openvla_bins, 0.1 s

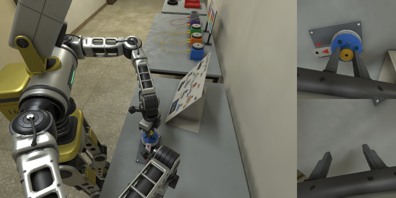R 51 314 613, 0 71 70, 50 -61 62, 70. L 8 160 814, 0 71 70, 53 -59 60, 28. Base. Camera 786, 0 -71 -70

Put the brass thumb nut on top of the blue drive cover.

128 128 128 128 128 128 163 128 128 128 128 155 155 45 128 128 128
